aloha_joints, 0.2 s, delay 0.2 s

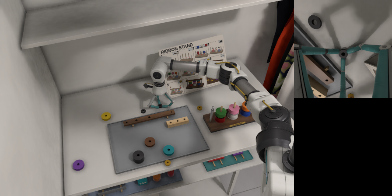R joints 77 64 -69 68 -100 89 -57, 602 -497 -21, 0 -1 -100, -52 -85 0, 24, tips 0 -18 167, 16 10 168, -15 9 168. Torso joints 252. Base. Camera 294 539 1133, 25 -67 -70, -96 -29 -7
[1.350, 1.123, -1.200, 1.179, -1.740, 1.558, -0.992, 0.13, 0.000, -0.018, 0.167, 0.016, 0.010, 0.168, -0.015, 0.009, 0.168, 0.252, 0.000, 0.000, 0.000]

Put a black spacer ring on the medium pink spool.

[1.343, 1.233, -1.185, 1.342, -1.708, 1.588, -0.937, 0.04, 0.000, -0.013, 0.164, 0.009, 0.005, 0.163, -0.008, 0.005, 0.163, 0.252, 0.000, 0.000, 0.000]
